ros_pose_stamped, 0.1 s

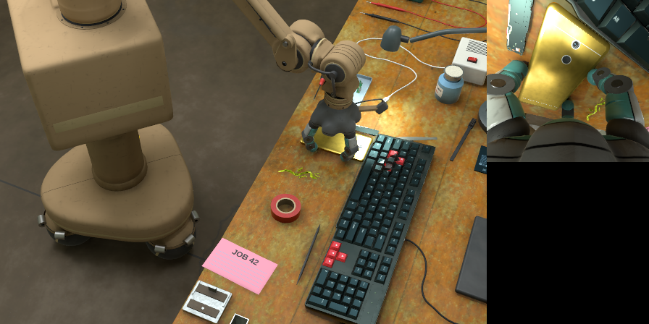R 441 -548 22, -3 -4 -100, -69 -72 5, 83, tips 0 -70 119, 37 21 122, -37 22 122. Camera -65 -1401 1080, 21 62 -75, 94 -35 -2
pose: {position: {x: 0.4406, y: -0.5478, z: 0.0223}, orientation: {x: 0.927, y: -0.375, z: -0.007, w: 0.026}}
gripper: {position: 0.0830}
thumb: {thumb_x: 0.0000, thumb_y: -0.0699, thumb_z: 0.1192}
index: {index_x: 0.0370, index_y: 0.0213, index_z: 0.1222}
middle: {middle_x: -0.0373, middle_y: 0.0215, middle_z: 0.1222}

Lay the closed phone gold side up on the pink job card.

pose: {position: {x: 0.4394, y: -0.5477, z: 0.0248}, orientation: {x: 0.927, y: -0.374, z: -0.008, w: 0.026}}
gripper: {position: 0.0782}
thumb: {thumb_x: 0.0000, thumb_y: -0.0699, thumb_z: 0.1202}
index: {index_x: 0.0347, index_y: 0.0192, index_z: 0.1218}
middle: {middle_x: -0.0352, middle_y: 0.0205, middle_z: 0.1219}
